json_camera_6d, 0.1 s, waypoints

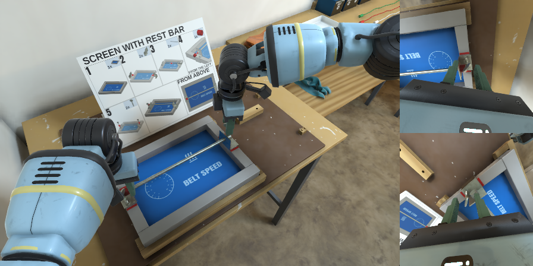R 82 -24 728, 2 64 77, 11 76 -64, 37. L -185 141 594, 2 64 77, -97 18 -13, 37. Base. Camera 1532, -2 -64 -77
{"right": {"position": [0.082, -0.024, 0.728], "rotation": [0.994, -0.093, 0.057, 0.108, 0.762, -0.638], "gripper": 0.037}, "left": {"position": [-0.185, 0.141, 0.594], "rotation": [0.222, 0.747, -0.626, -0.975, 0.182, -0.129], "gripper": 0.037}, "base": [0.000, 0.000, 0.000]}

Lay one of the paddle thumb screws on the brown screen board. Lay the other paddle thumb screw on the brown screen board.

{"right": {"position": [0.081, -0.024, 0.728], "rotation": [0.994, -0.092, 0.056, 0.107, 0.762, -0.638], "gripper": 0.003}, "left": {"position": [-0.185, 0.142, 0.594], "rotation": [0.221, 0.747, -0.627, -0.975, 0.181, -0.128], "gripper": 0.000}, "base": [0.000, 0.000, 0.000]}
